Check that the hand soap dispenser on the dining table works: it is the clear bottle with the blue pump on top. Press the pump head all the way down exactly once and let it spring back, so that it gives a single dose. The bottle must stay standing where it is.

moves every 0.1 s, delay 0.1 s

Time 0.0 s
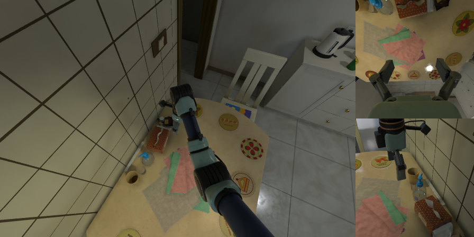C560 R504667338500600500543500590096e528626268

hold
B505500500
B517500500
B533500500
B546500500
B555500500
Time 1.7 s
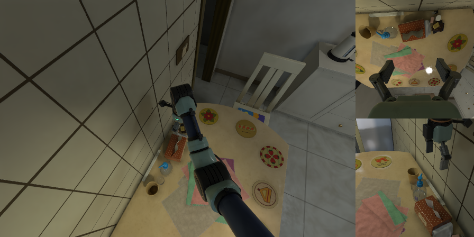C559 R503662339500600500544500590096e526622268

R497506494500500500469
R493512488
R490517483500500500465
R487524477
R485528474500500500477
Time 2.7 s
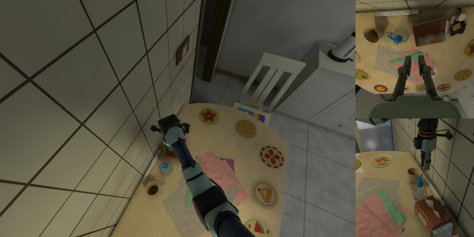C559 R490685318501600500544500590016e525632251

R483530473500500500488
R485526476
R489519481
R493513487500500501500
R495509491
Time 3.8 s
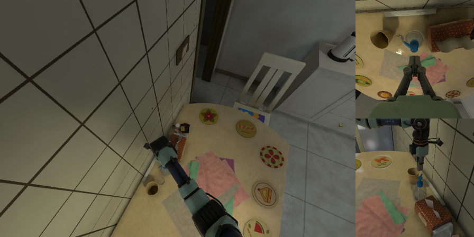C559 R482701304500600500545500590000e525637241

R499513500
R499517500
R499519499
R499517500
R499513500
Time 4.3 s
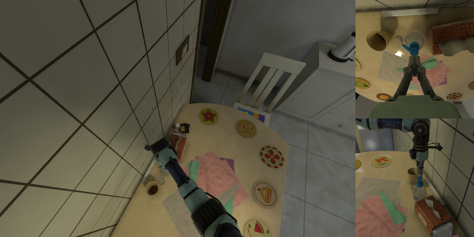C559 R482708304500600499545500590000e524636242

R499509500
R499505500
hold
hold
hold
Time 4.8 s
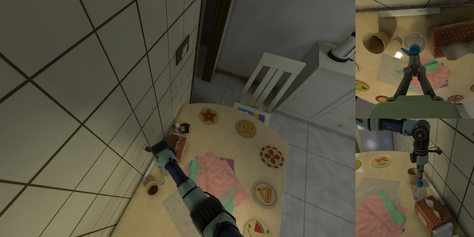C559 R481712304500600500545500590000e523636243

R500501500
R500502500
R500504500
R500505500
R500507500
R500508500
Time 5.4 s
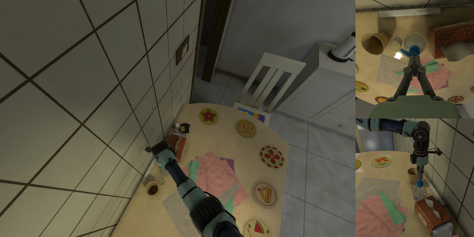C559 R481714304500600500545500590000e523635243

R500509500
R500510499
R500510499
R501510499
R501509499
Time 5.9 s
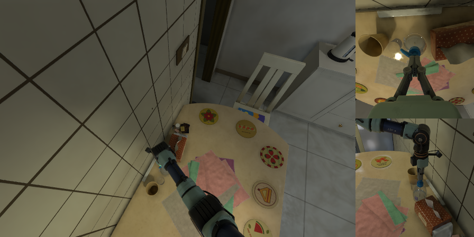C559 R481717304500600500545500590000e522635244

R501509499
hold
hold
hold
hold
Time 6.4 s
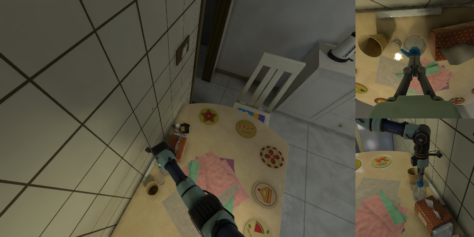C559 R481717304500600500545500590000e522635245

hold
hold
hold
hold
hold
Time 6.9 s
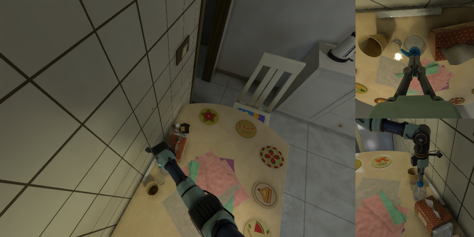C559 R481717304500600500544500590000e522635244

hold
hold
hold
hold
hold
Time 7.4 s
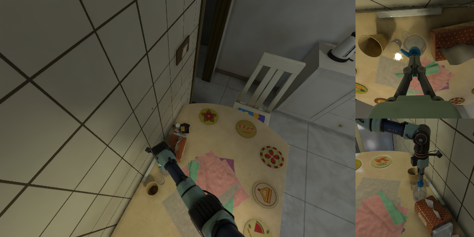C559 R481717304500600500544500590000e522635244

hold
hold
hold
R502510498
R502511497
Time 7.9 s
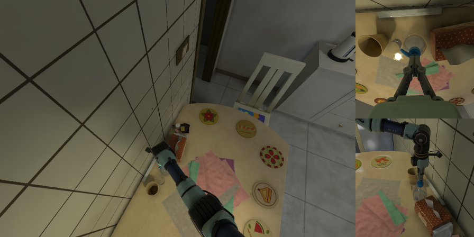C559 R481717304500600500544500590000e522635244

R503512496
R503513496
hold
hold
hold
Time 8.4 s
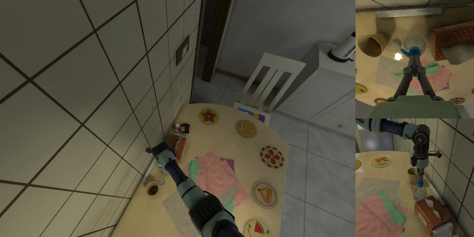C559 R481717304500600500544500590000e522635244

hold
hold
R502511497
R502508498
R501505499
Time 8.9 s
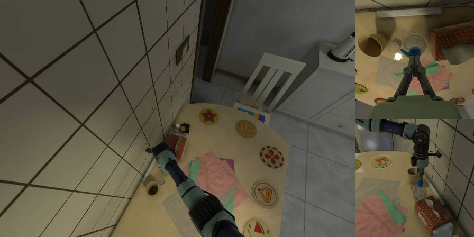C559 R481717304500600500544500590000e522635244

R501501499
R501496499
R501493499
R500490500
R500487500
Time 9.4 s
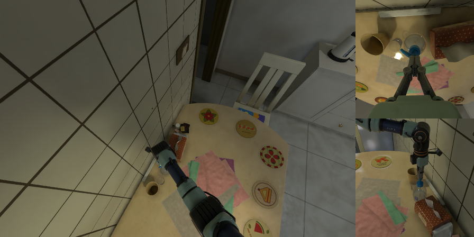C559 R481713304500600500545500590000e523635243

R501482499
R501477499500500500519
R500473499
R501470499500500500540
R503469497499500500540
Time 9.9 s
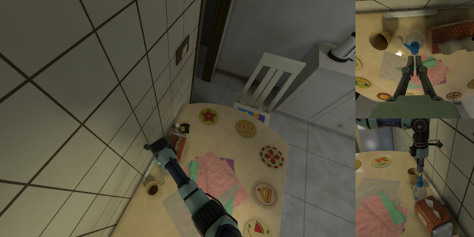C559 R481702303500600500545500590010e525637241

R505470497499500499540
R506472497499500499540
R506476498500500500540
R507480498500500500538
R507484498
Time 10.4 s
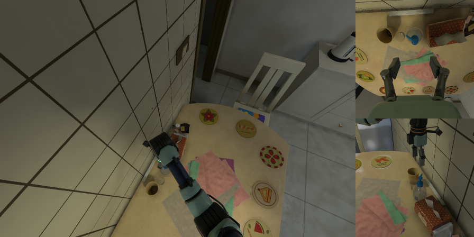C559 R484686302499600501544500590086e527638238

R506490498
R504494498
hold
R500499500
hold
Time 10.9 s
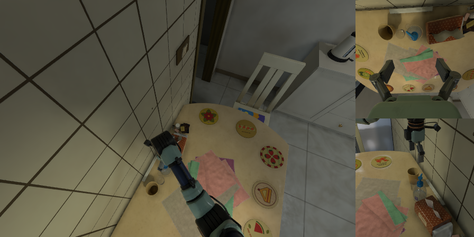C559 R486683301500600500545500590096e527638238

hold
hold
hold
hold
hold
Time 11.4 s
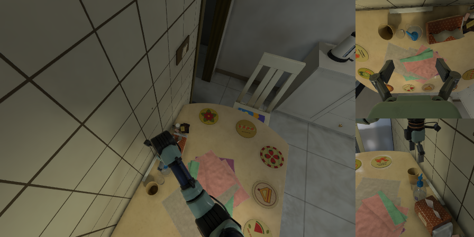C559 R486683301500600500544500590096e527638238

hold
hold
hold
hold
hold
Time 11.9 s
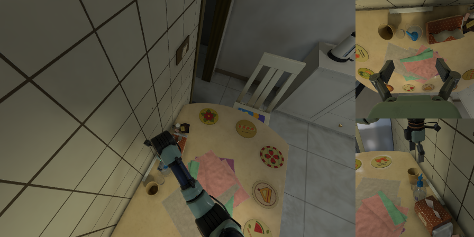C559 R486683301500600500544500590096e527638238

hold
hold
hold
hold
hold
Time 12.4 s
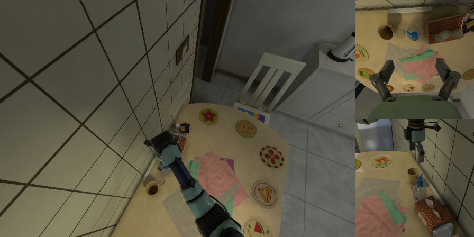C559 R486683301500600500544500590096e527638238

done
